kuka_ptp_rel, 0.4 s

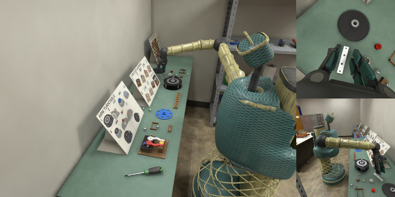R joints 143 63 28 91 -93 -72 -100, 765 -682 83, 22 -35 -91, -86 -50 -1, 36. Torso joints 407. Base. Camera 286 1079 885, 28 -80 -53, -95 -32 -2

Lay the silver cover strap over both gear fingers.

PTP_REL {A1 -0.80, A2 -0.01, A3 -0.57, A4 -0.10, A5 -0.39, A6 1.11, A7 0.08}
